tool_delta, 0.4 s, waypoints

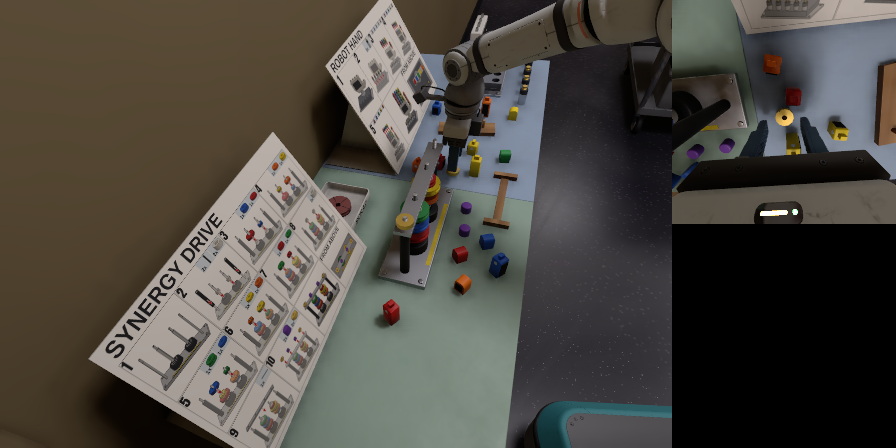R 198 591 715, -1 100 0, 38 0 93, 46. Camera 638, -9 73 67, 99 12 0

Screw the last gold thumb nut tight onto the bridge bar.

R502501532
